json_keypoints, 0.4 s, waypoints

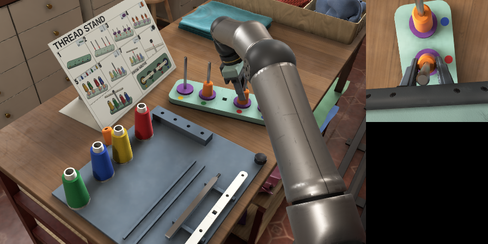R 462 -502 65, -37 -10 -92, -25 97 0, 31. Base. Camera 103 335 762, 42 -60 -68, -81 -59 1
{"arm": {"points": [506.9, -490.5, 175.4, 468.5, -526.9, 64.7, 455.6, -477.6, 64.7]}, "base": [0.0, 0.0, 0.000]}

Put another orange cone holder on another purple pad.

{"arm": {"points": [507.0, -490.6, 175.4, 471.1, -537.1, 64.7, 453.0, -467.4, 64.8]}, "base": [0.0, -0.2, 0.000]}
